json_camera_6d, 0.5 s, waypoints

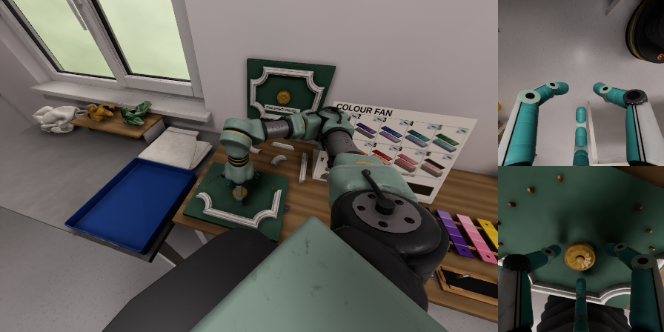R -31 85 595, -1 68 73, 87 36 -33, 72, tips 0 -43 146, 41 24 147, -37 21 146. L -689 316 345, 0 68 74, 99 -9 8, 45, tips 0 30 147, 26 -15 146, -26 -15 146. Base. Head -39 47. Camera 541, 0 -68 -73
{"right": {"position": [-0.031, 0.085, 0.595], "rotation": [0.487, -0.636, 0.599, 0.873, 0.361, -0.327], "gripper": 0.072, "thumb": [0.000, -0.043, 0.146], "index": [0.041, 0.024, 0.147], "middle": [-0.037, 0.021, 0.146]}, "left": {"position": [-0.689, 0.316, 0.345], "rotation": [-0.119, -0.730, 0.673, 0.993, -0.085, 0.082], "gripper": 0.045, "thumb": [0.000, 0.030, 0.147], "index": [0.026, -0.015, 0.146], "middle": [-0.026, -0.015, 0.146]}, "base": [0.000, 0.000, 0.000], "head": [-0.684, 0.821]}

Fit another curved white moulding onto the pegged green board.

{"right": {"position": [0.026, 0.004, 0.632], "rotation": [0.884, -0.338, 0.323, 0.468, 0.650, -0.598], "gripper": 0.059, "thumb": [0.000, -0.038, 0.146], "index": [0.034, 0.019, 0.146], "middle": [-0.031, 0.018, 0.146]}, "left": {"position": [-0.689, 0.316, 0.345], "rotation": [-0.119, -0.730, 0.673, 0.993, -0.086, 0.082], "gripper": 0.045, "thumb": [0.000, 0.031, 0.146], "index": [0.026, -0.015, 0.146], "middle": [-0.027, -0.015, 0.146]}, "base": [0.000, 0.000, 0.000], "head": [-0.684, 0.821]}
